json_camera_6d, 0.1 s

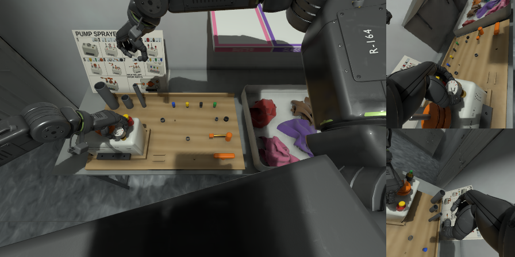R -169 -206 465, -1 48 88, -91 -36 19, 12, tips 14 22 91, 14 57 92, 5 36 62, -8 34 55, -18 33 50. L -252 13 532, 1 48 88, -65 67 -36, 31, tips 12 -17 105, 19 -60 105, 6 -60 105, -9 -36 47, -18 -35 43. Base. Head -15 61. Camera 681, 0 -48 -88
{"right": {"position": [-0.169, -0.206, 0.465], "rotation": [-0.412, 0.798, -0.439, -0.911, -0.364, 0.193], "gripper": 0.012, "thumb": [0.014, 0.022, 0.091], "index": [0.014, 0.057, 0.092], "middle": [0.005, 0.036, 0.062], "ring": [-0.008, 0.034, 0.055], "little": [-0.018, 0.033, 0.050]}, "left": {"position": [-0.252, 0.013, 0.532], "rotation": [0.761, 0.568, -0.314, -0.649, 0.670, -0.360], "gripper": 0.031, "thumb": [0.012, -0.017, 0.105], "index": [0.019, -0.060, 0.105], "middle": [0.006, -0.060, 0.105], "ring": [-0.009, -0.036, 0.047], "little": [-0.018, -0.035, 0.043]}, "base": [0.000, 0.000, 0.000], "head": [-0.264, 1.068]}

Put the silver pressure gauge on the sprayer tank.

{"right": {"position": [-0.169, -0.206, 0.464], "rotation": [-0.412, 0.798, -0.439, -0.911, -0.365, 0.193], "gripper": 0.012, "thumb": [0.014, 0.021, 0.091], "index": [0.015, 0.057, 0.091], "middle": [0.005, 0.036, 0.063], "ring": [-0.008, 0.034, 0.055], "little": [-0.018, 0.033, 0.049]}, "left": {"position": [-0.253, 0.013, 0.533], "rotation": [0.761, 0.574, -0.303, -0.649, 0.665, -0.370], "gripper": 0.016, "thumb": [0.014, -0.038, 0.099], "index": [0.018, -0.049, 0.102], "middle": [0.005, -0.050, 0.102], "ring": [-0.009, -0.037, 0.047], "little": [-0.018, -0.035, 0.043]}, "base": [0.000, 0.000, 0.000], "head": [-0.264, 1.067]}
